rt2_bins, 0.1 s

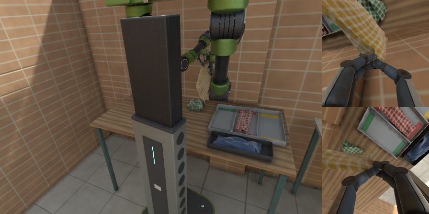R 505 -10 353, 0 0 -100, -62 -79 0, 0, tips 0 0 140, 12 2 143, -12 4 145. L 727 167 350, 19 -2 -98, 18 98 2, 0, tips 0 4 141, 12 -6 144, -12 -6 145. Base. Camera -679 -483 771, 69 56 -47, 59 -80 -8

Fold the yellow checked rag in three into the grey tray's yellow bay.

0 128 128 128 128 128 128 255 128 128 128 128 127 127 128 128 128 128 128 128 128 128 128 255 128 128 128 128 128 128 128 128 128 131 106 116
